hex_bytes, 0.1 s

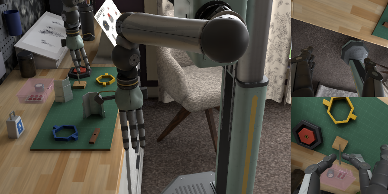R -345 716 1619, 0 100 0, 46 0 -89, 12, tips 0 -17 144, 23 100 131, 0 13 145, -23 99 132. L -65 626 932, 0 100 0, -17 0 99, 126, tips 0 76 145, 23 -74 147, 0 -74 147, -23 -74 147. Base. Camera 841, -2 49 87, 100 3 0

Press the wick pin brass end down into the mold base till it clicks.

7F9807843800800800E518007E281280080A7F080083C81F800800800800800800800800800000800800800800800800800800800800800800800800800
